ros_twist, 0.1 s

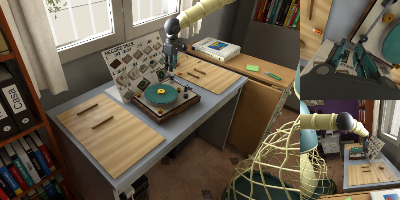R 761 151 135, 0 0 -100, -32 95 0, 29. Base. Camera -58 887 734, 64 -46 -61, -59 -81 -1

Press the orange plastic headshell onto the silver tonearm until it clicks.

twist: {linear: {x: 0.022, y: -0.079, z: -0.026}, angular: {x: 0.02, y: -0.02, z: 0.72}}
gripper: {position: 0.029}
cmd_vel: {linear: {x: 0.000, y: 0.000}, angular: {z: 0.00}}
